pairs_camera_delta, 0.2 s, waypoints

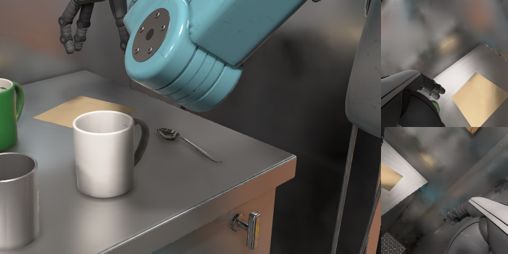R 165 -235 1010, -2 92 40, -70 -30 65, 96, tips 15 -12 123, 21 106 124, 4 106 125. L -138 -120 917, -2 92 40, 84 23 -49, 96, tips 15 10 124, 21 -103 125, 4 -103 126. Camera 400, 2 -92 -40

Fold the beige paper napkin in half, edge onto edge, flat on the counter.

R: position x=+0 y=+0 z=+0 | L: position x=-6 y=+11 z=+51 rotation rx=+0.1 ry=-3.2 rz=-1.4 grip=-1 thumb thumb_x=+0 thumb_y=+0 thumb_z=+0 index index_x=+0 index_y=+0 index_z=+0 middle middle_x=+0 middle_y=+0 middle_z=+0
